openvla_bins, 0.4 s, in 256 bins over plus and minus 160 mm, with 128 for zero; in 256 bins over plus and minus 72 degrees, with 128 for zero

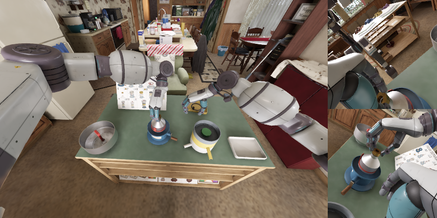R 177 15 663, 0 71 71, -97 -18 18, 56, tips 21 20 153, 30 96 155, 6 96 154. L -41 35 638, 3 74 67, 20 -66 72, 25, tips 22 -34 153, 30 -77 154, 6 -82 154. Base. Head 0 45. Camera 1459, 0 -71 -71

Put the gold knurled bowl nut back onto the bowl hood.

128 128 128 128 128 128 120 128 128 128 128 128 128 128 128 128 128 128 128 128 136 136 21 128 128 128 128 128 128 128 128 128 128 128 128 128 128
